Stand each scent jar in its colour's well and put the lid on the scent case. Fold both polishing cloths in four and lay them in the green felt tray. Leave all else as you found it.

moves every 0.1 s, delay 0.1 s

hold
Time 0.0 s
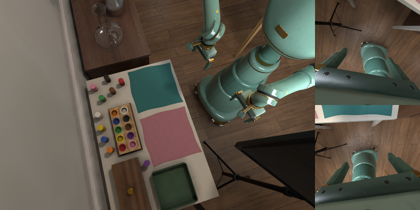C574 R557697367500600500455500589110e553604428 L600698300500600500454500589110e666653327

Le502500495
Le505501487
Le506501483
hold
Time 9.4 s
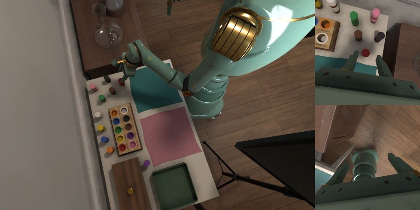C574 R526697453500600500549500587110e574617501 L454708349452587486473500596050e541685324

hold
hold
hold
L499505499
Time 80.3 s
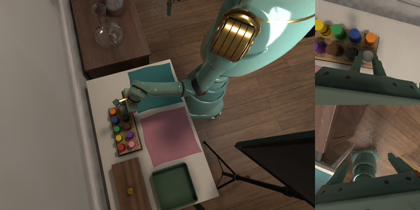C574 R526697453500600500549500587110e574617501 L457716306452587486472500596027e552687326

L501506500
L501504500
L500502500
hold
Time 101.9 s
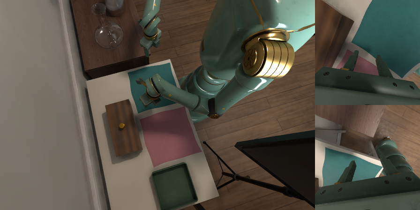C574 R494708385500600500570500572068e513632450 L494714314486599497582513556050e568684298

R497509481500517501500 L513509503500511496500
R497509481500516501494 L513510503500510495500
R498512481500516501500 L513512504500510495500
R498516482500516501497 L512513504501510495500
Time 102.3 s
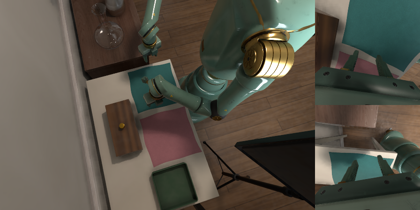C574 R492712376500600501586500552055e514637441 L500718315492600498590508542050e570684295

R499521484499515500500 L511512503501509495500
R499523487499513500500 L510510502501508496500
R499520491500510501500 L508507502501506497500
R500515494500507501500 L505505502500504498500
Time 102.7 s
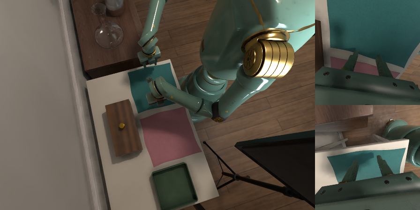C574 R492722370501600500595499532052e517644433 L504724316498600500595502530050e572684293

R500508497 L503503501500502499500
R500503499500501500503
hold
R501499500500500500495
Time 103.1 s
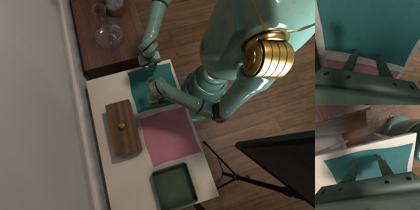C574 R492725369500600501596500527055e517646432 L505725317500600500596500527050e572684293

hold
hold
R500500500
hold
hold
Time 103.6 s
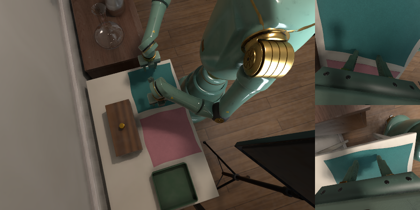C574 R492725369500600500596500527050e517646432 L505725317500600500596500527050e572684293

R498503499 L501504501
R495506499 L503508502
R496507499 L502509502
R499507500 L501508501
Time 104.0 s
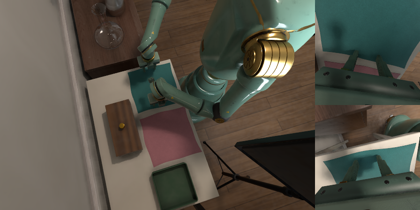C574 R490727368501600501596499527050e518647430 L506727317500600500596500527050e573684293

R500506500 L501506500
R500504500e504506500 L501505500
R501502500
hold
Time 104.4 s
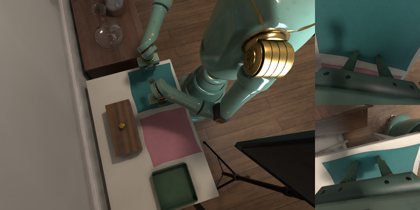C574 R490729368500600500596500527050e519648430 L506729317500600500596500527050e573684293

hold
R501502500500500500493 L500501500500500500493
hold
hold
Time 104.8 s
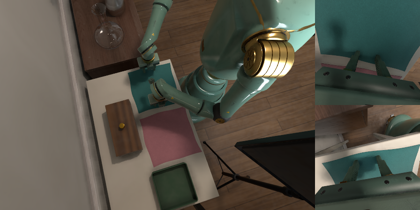C574 R490729368500600500596500527043e519648430 L506729317500600500596500527043e573684293

R500502500
R500502500500500500493 L500501500500500500493
hold
hold
